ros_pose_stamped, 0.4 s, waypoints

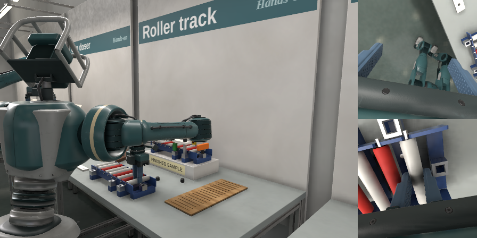R 328 -175 60, 0 0 -100, -49 -87 0, 21. L 362 361 338, 0 -1 -100, 29 -96 1, 110. Base. Camera -658 -664 468, 95 29 -13, 29 -96 1
right_pose: {position: {x: 0.3281, y: -0.1753, z: 0.0599}, orientation: {x: 0.967, y: -0.254, z: 0.000, w: 0.001}}
right_gripper: {position: 0.0208}
left_pose: {position: {x: 0.3622, y: 0.3613, z: 0.3380}, orientation: {x: 0.989, y: 0.149, z: 0.000, w: 0.003}}
left_gripper: {position: 0.1100}
base: {forward: 0.0000, left: 0.0000, turn_left: 0.000}

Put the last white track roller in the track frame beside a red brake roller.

right_pose: {position: {x: 0.3281, y: -0.1752, z: 0.0599}, orientation: {x: 0.967, y: -0.254, z: 0.000, w: 0.001}}
right_gripper: {position: 0.0358}
left_pose: {position: {x: 0.3623, y: 0.3613, z: 0.3382}, orientation: {x: 0.989, y: 0.149, z: -0.001, w: 0.003}}
base: {forward: -0.0001, left: -0.0001, turn_left: 0.000}
